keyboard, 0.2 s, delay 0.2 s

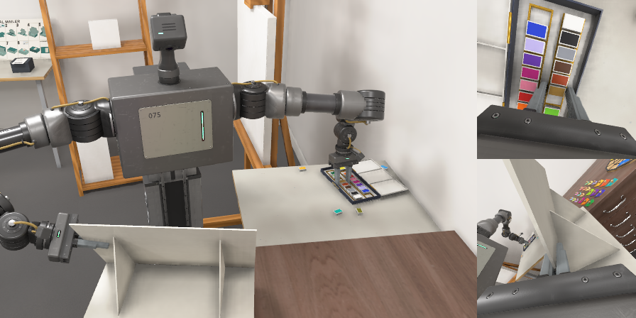R -332 733 826, 96 27 11, -4 50 -87, 3. L 421 978 1473, 5 99 -14, -94 0 -34, 38. Base. Camera 1798, 0 51 86, 100 0 0

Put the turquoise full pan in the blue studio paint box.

R> x3 L> a7 r12 s21 i1 q1
